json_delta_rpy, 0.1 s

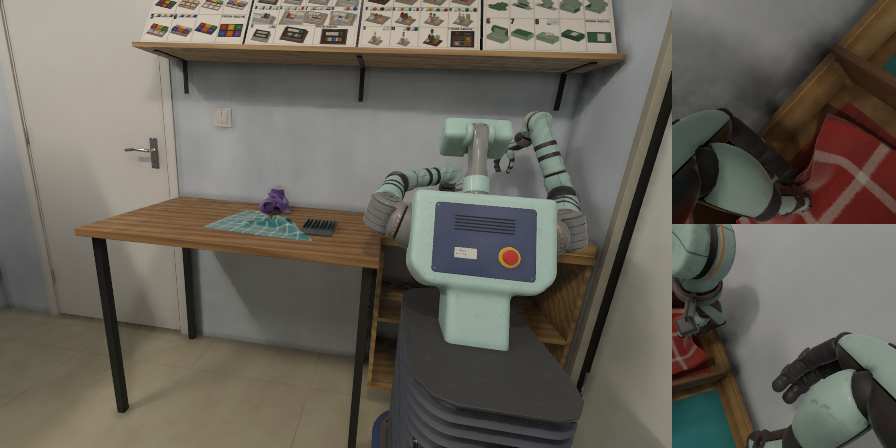R 641 -215 1052, 0 0 -100, 87 50 0, 34, tips 13 16 105, 17 63 105, 4 63 105. L 712 -34 830, -19 0 -98, -98 0 19, 1, tips 12 -30 106, 17 -43 106, 3 -43 106. Base. Camera -748 240 1158, 95 13 -27, 15 -99 6

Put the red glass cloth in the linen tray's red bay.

{"left": {"position": {"x": -2.8, "y": 0.4, "z": 0.0}, "rotation": {"roll": 0.0, "pitch": -0.2, "yaw": -0.1}, "thumb": {"thumb_x": -0.1, "thumb_y": 4.3, "thumb_z": 0.9}, "index": {"index_x": 0.2, "index_y": -3.6, "index_z": -0.3}, "middle": {"middle_x": 0.1, "middle_y": -3.2, "middle_z": 0.0}}}
